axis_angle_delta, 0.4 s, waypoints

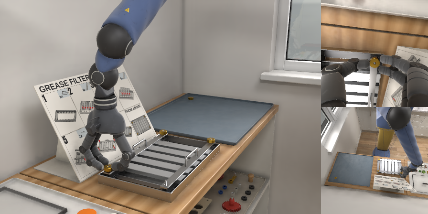R 694 286 45, 0 0 -100, 99 12 0, 23, tips 0 -24 159, 15 22 160, -15 22 160. Base. Camera 56 973 488, 54 -80 -28, -83 -56 -1

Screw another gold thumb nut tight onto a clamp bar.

position: 0.0 0.0 0.0; rotation: -0.17 0.02 -0.99 0.2; gripper: 1.4; thumb: 0.0 0.4 0.0; index: 0.0 -0.5 0.0; middle: 0.0 -0.4 0.0
base: 0.0 0.0 0.0
